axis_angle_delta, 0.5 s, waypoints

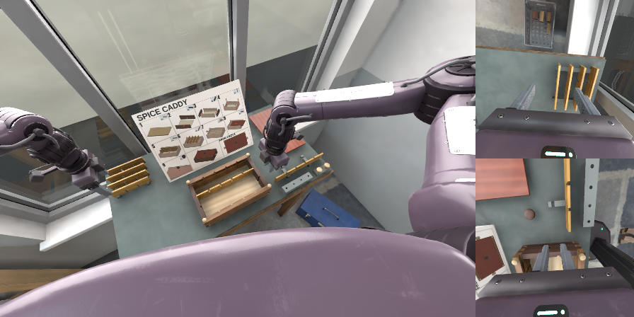R 435 -180 121, 0 0 -100, -94 -35 0, 22. L 442 409 149, -1 0 -100, 94 34 0, 78. Base. Camera 124 -9 716, 52 -8 -85, -15 -99 0

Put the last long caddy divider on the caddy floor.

right position: 1.4 -14.3 -1.7; rotation: -0.57 -0.41 0.71 0.8
left position: 0.0 -0.1 0.0
base: 0.0 0.0 0.0
